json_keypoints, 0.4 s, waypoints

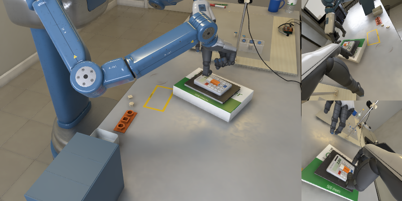R 771 -92 896, 9 -3 -100, 40 91 1, 22, tips 24 36 155, 24 97 156, 9 62 106, -14 57 94, -30 55 84. L 629 161 902, 0 -1 -100, -47 88 0, 136, tips 21 16 175, 34 -149 177, 9 -149 178, -14 -57 93, -31 -56 84. Camera 883 -1107 1529, -29 73 -62, 93 36 -1
{"right": {"points": [761.0, -88.8, 1015.6, 762.7, -111.5, 895.9, 779.8, -72.8, 896.3], "thumb": [23.9, 36.0, 154.9], "index": [24.0, 97.2, 156.3], "middle": [8.9, 62.0, 105.5], "ring": [-14.1, 56.8, 93.6], "little": [-30.4, 55.3, 84.4]}, "left": {"points": [629.0, 162.0, 1022.4, 592.1, 230.4, 902.1, 665.6, 92.4, 902.7], "thumb": [21.1, 16.1, 175.0], "index": [34.1, -148.7, 177.0], "middle": [9.0, -148.7, 178.0], "ring": [-13.7, -57.0, 93.4], "little": [-30.6, -55.7, 84.3]}}

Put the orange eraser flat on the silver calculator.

{"right": {"points": [759.7, -155.5, 1046.0, 752.4, -178.0, 926.1, 775.7, -137.5, 926.2], "thumb": [23.3, 32.2, 155.9], "index": [22.8, 100.4, 157.3], "middle": [8.9, 62.2, 105.3], "ring": [-14.2, 56.8, 93.7], "little": [-30.1, 54.9, 83.8]}, "left": {"points": [628.8, 161.5, 1022.5, 592.0, 230.1, 902.3, 665.5, 92.2, 902.7], "thumb": [21.2, 16.2, 175.4], "index": [34.0, -149.0, 176.9], "middle": [9.0, -149.1, 178.0], "little": [-30.4, -55.7, 84.3]}}
